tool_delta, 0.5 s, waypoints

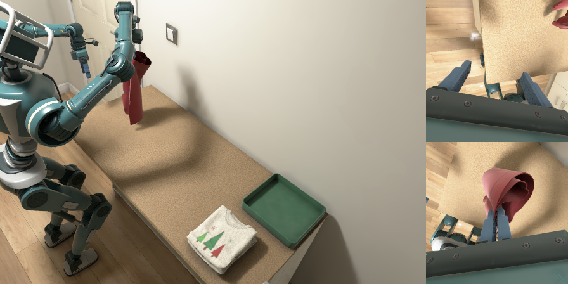R -307 716 1326, 4 100 4, 100 -4 -5, 4. L -566 881 1415, 15 97 -20, 49 -25 -84, 90. Base. Camera 1097, 6 67 74, 100 -9 0

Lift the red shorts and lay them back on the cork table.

R509498500499502481496 L521496469491505459500 B500500500
